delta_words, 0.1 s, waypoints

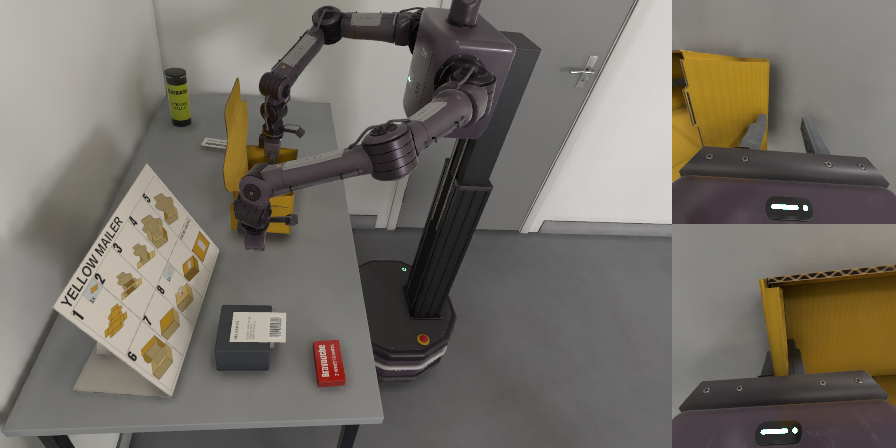R -126 829 1254, -1 100 1, 1 1 -100, 9. L -120 802 866, -1 86 52, 1 52 -86, 49. Base. Camera 855, 7 64 76, 99 -11 0

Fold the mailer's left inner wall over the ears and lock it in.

R right 2 down 12 tipaway 0 close 1 L left 1 up 19 away 29 tipaway 11 open 26 B500500500
